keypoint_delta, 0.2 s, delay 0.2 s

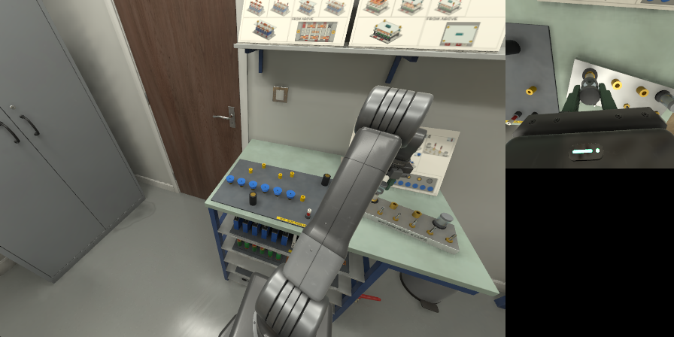R 528 538 552, 0 100 0, 98 0 -20, 34. Base. Camera 1533, 0 63 78, 100 0 0

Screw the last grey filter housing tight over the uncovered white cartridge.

R501515500508501499490501503
